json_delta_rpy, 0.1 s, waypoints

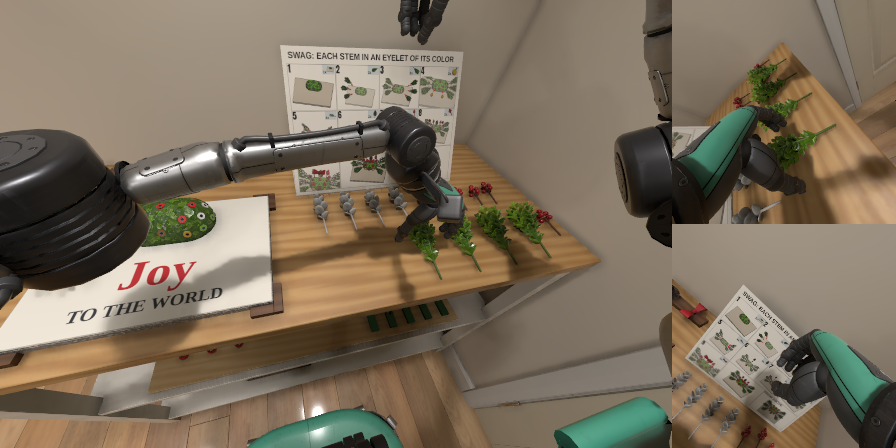R 600 -241 1121, 9 2 -100, 98 16 9, 22, tips 15 29 125, 21 65 125, 4 66 125, -12 66 122, -28 68 109. L 432 -272 843, 4 0 -100, 1 100 0, 85, tips 15 4 124, 24 -97 125, 7 -96 125, -10 -41 66, -22 -39 60. Base. Head -14 32. Camera 207 -22 1163, 64 -20 -74, -23 -97 7

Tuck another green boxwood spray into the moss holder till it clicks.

{"right": {"position": {"x": -0.5, "y": 0.2, "z": -0.4}, "thumb": {"thumb_x": -0.2, "thumb_y": -0.2, "thumb_z": 0.0}, "index": {"index_x": 0.0, "index_y": -0.4, "index_z": 0.6}, "middle": {"middle_x": 0.0, "middle_y": 0.1, "middle_z": 0.0}, "ring": {"ring_x": 0.0, "ring_y": -0.1, "ring_z": 0.0}, "little": {"little_x": 0.1, "little_y": 0.2, "little_z": 0.0}}, "left": {"position": {"x": -0.1, "y": 0.1, "z": -17.3}, "rotation": {"roll": 0.0, "pitch": -0.1, "yaw": 0.0}, "index": {"index_x": 0.0, "index_y": -0.1, "index_z": 0.0}, "middle": {"middle_x": 0.0, "middle_y": -0.1, "middle_z": 0.0}, "ring": {"ring_x": 0.0, "ring_y": 0.0, "ring_z": 0.1}, "little": {"little_x": 0.2, "little_y": 0.0, "little_z": 0.0}}, "base": {"forward": -0.1, "left": 0.1, "turn_left": 0.0}, "head": {"pan": 0.4, "tilt": -0.1}}
